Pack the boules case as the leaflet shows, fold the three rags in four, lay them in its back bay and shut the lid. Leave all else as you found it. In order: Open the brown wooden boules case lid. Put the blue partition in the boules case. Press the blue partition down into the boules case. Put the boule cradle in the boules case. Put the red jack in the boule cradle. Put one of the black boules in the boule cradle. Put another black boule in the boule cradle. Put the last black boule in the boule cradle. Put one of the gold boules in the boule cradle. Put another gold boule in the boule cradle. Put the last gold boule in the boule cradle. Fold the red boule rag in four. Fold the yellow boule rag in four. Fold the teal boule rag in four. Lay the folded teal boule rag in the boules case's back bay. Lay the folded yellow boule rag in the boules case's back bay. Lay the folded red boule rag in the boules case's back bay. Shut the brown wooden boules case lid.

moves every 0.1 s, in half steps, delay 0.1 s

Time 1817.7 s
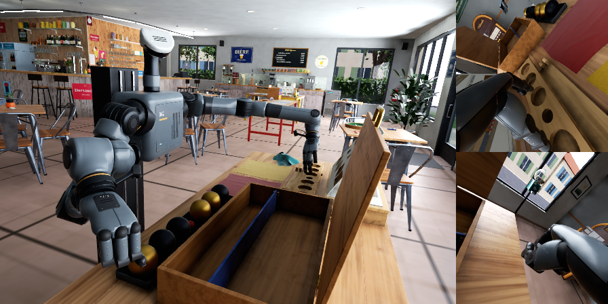C516 R464589355514597479559475423000t537563603i525543564m506540565r487537560e401603440 L604609580519598490541501591096t517513622i529398625m506393625r487460567e523546610

R500510500 L499510503
hold
hold
L499502498
hold
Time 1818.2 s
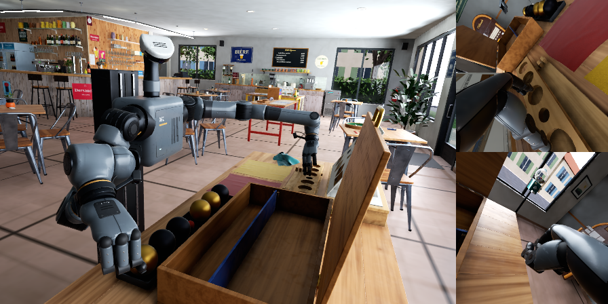C516 R464590355514597479559475423000t537563603i525543564m506540565r487537560e401605439 L603610580519598490541501591096t517513622i529398625m506393625r487460567e523548611

hold
hold
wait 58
L500506500t500499500
L502512499i500497499m500501500
L504520499
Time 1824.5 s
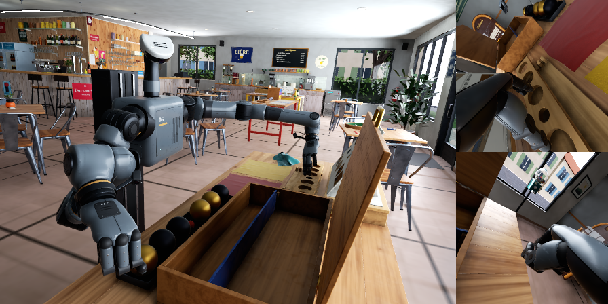C516 R464590355514597479559475423000t537563603i525543564m506540565r487537560e401605439 L603611580519598490541501591096t517512622i529398625m506393625r487460567e523549610

L506524498t500499501i500498499m500502500
L505528496500498500500
L503528497t500498501
L502526499m500501500
L500522500
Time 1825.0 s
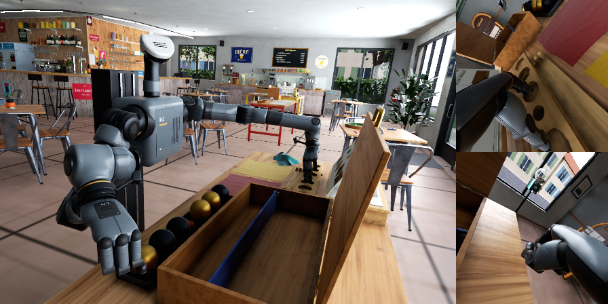C516 R464590355514597479559475423000t537563603i525543564m506540565r487537560e401605439 L605618579519598491540501592096t517511622i528400625m506395625r487460567e524553604

L502514499
L502508499
L502504499
hold
hold
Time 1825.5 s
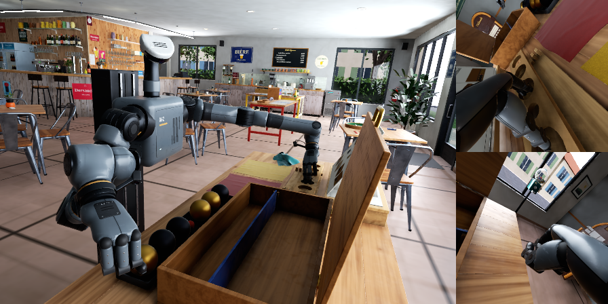C516 R464590355514597479559475423000t537563603i525543564m506540565r487537560e401605439 L605621579519598490540501592096t517510623i528400625m506396625r487460567e525554601

Lt500498501i500500499m500503500
Lt500496501i500502499m500505500
Lt500495501i500501499m500505500
Lm500505500
Li500502499m500505500
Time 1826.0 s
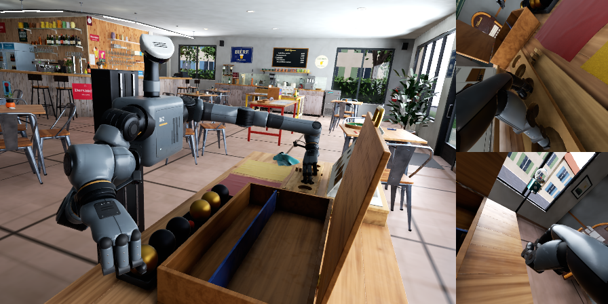C516 R464590355514597479559475423000t537563603i525543564m506540565r487537560e401605439 L605621579519598491540501592087t517506624i528403625m506401625r487460567e525554601

Li500504500m500505500
Li500505500m500505500
Li499505500m500505500
Lt500498499i500505500m500505500
Lt500497499i500505500m500505500
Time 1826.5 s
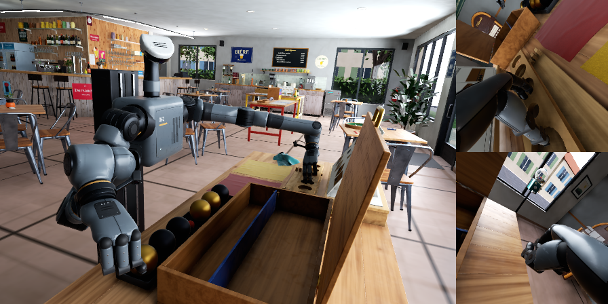C516 R464590355514597479559475423000t537563603i525543564m506540565r487537560e401605439 L605621579519598491540501592078t517504624i528410625m506409625r487460567e525554601

Li500505500m500505500
Lt499495500i500505500m500505500
Lt499494500i500505500m500505500
Lt500494500i500505500m500505500
Lt500495500i500499500m500499500
